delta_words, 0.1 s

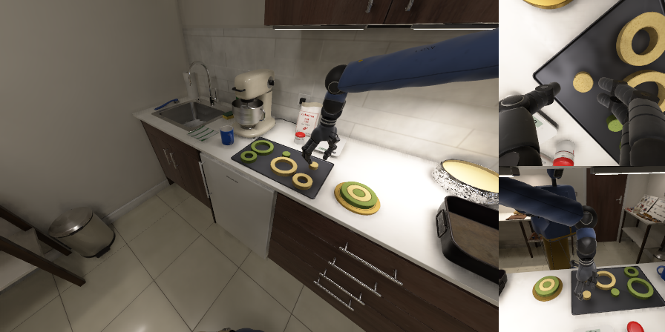R 324 490 647, 0 100 0, -97 0 -22, 67, tips 0 -50 176, 15 39 178, -15 40 178. Camera 555, 0 64 77, 100 0 0

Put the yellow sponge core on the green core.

R left 1 tipaway 0 close 11t500507500i500498500m500497500
